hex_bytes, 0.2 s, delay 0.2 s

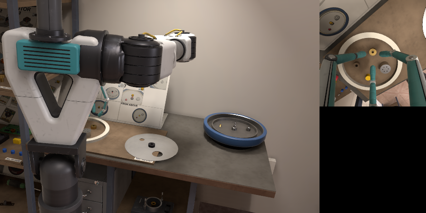R -239 550 1207, 0 100 0, 19 0 -98, 39, tips 0 -26 200, 22 13 199, -22 13 199. Base. Camera 633, 3 38 92, 100 -8 0

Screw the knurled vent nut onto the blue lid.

8078098227F98007D1C5D800800800800800800800800800800800800
